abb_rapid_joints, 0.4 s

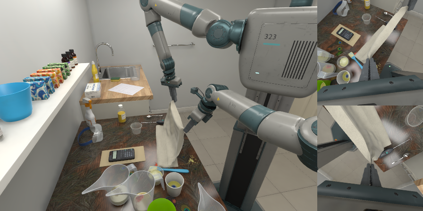R joints 10 115 -104 139 32 -23 59, -25 -508 1027, -23 10 -97, -8 -99 -8, 3. L joints 66 -13 -106 111 52 -64 35, 235 -294 1027, -10 -45 -89, -99 12 5, 3. Torso joints 933. Camera 862 -37 1508, -73 -50 -46, -56 83 0
T_ROB_R: MoveAbsJ [10.3,115.3,-103.6,139.3,31.6,-23.2,59.1], vmax, fine, tool0;
T_ROB_R: g_MoveTo 2.9;
T_ROB_L: MoveAbsJ [66.4,-13.3,-106.1,111.0,52.0,-64.3,34.9], vmax, fine, tool0;
T_ROB_L: g_MoveTo 2.8;
Set_torso [932.6];

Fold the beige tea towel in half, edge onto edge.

T_ROB_R: MoveAbsJ [-17.4,128.4,-87.8,137.9,45.6,1.2,48.5], vmax, fine, tool0;
T_ROB_R: g_MoveTo 0.0;
T_ROB_L: MoveAbsJ [72.1,-12.6,-97.8,113.2,62.9,-64.0,32.6], vmax, fine, tool0;
T_ROB_L: g_MoveTo 4.8;
